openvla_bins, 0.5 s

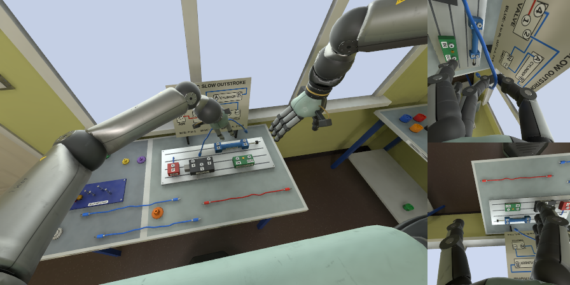R 276 -43 580, 0 62 79, -98 14 -11, 126, tips 0 -75 145, 23 74 147, 0 74 147, -23 74 147. L 33 -99 734, 21 -2 98, -33 -94 5, 0, tips 0 3 145, 23 -78 145, 0 -7 148, -23 -77 145. Base. Camera 844, 0 -62 -79

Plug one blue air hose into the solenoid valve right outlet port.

128 128 128 128 128 128 255 128 128 128 128 128 128 128 128 128 128 128 128 137 121 134 137 122 110 0 128 128 128 128 128 128 128 128 128 128 128 128 128 128 128
